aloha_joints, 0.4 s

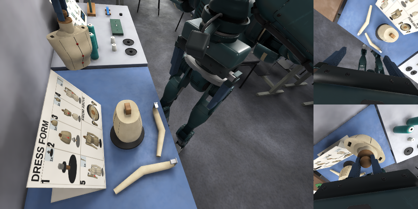R joints 90 50 -72 71 -96 107 -120, 540 -381 411, 0 0 -100, -65 -76 0, 29. L joints 101 41 -75 98 -78 110 -119, 446 180 478, 0 0 -100, 0 -100 0, 110. Torso joints 471. Base. Camera 691 291 704, -48 -39 -78, -76 63 16
[1.766, 0.707, -1.317, 1.713, -1.358, 1.921, -2.077, 1.00, 1.571, 0.881, -1.250, 1.233, -1.683, 1.874, -2.103, 0.26, 0.471, 0.000, 0.000, 0.000]

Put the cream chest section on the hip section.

[1.766, 0.708, -1.317, 1.715, -1.358, 1.921, -2.077, 1.00, 1.762, 0.862, -1.419, 1.366, -1.501, 1.886, -2.115, 0.01, 0.471, 0.000, 0.000, 0.000]
